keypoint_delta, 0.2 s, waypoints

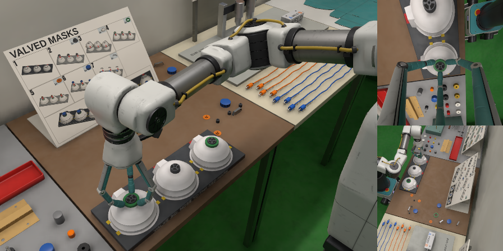R -132 647 469, 0 100 0, 9 0 -100, 32, tips 0 -22 199, 19 12 199, -20 12 199. Base. Camera 719, 0 67 74, 100 0 0

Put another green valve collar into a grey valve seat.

R500499500499500505500500496t500499500i501501500m499501500 B500500500
